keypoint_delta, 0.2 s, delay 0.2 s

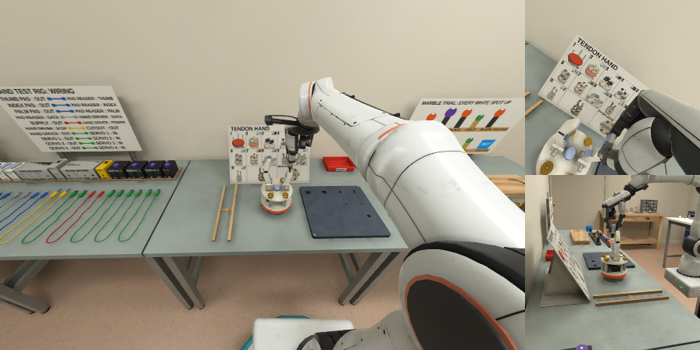R 106 381 572, -1 100 1, 0 -1 100, 3, tips 23 49 176, 23 83 178, 10 64 89, -15 61 79, -31 60 72. Base. Camera 620, 0 62 78, 100 0 0

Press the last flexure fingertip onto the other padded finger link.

R501509500503501504502501495t502524492i504477491m500500500r500500500l501499501 B500500500
